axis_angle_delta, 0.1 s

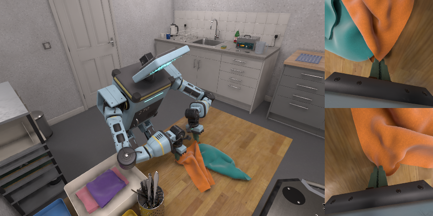R 430 -72 773, 1 0 -100, 100 -8 1, 2. L 440 122 796, 24 1 -97, -97 -4 -24, 3. Base. Camera 930 -661 1651, -61 58 -54, 71 70 -4

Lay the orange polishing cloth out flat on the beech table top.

right rotation: 0.16 0.90 0.42 0.1; gripper: 0.0
left position: -0.2 0.1 -0.3; rotation: 0.50 0.81 0.31 0.1; gripper: 0.7
base: 0.0 0.0 0.0
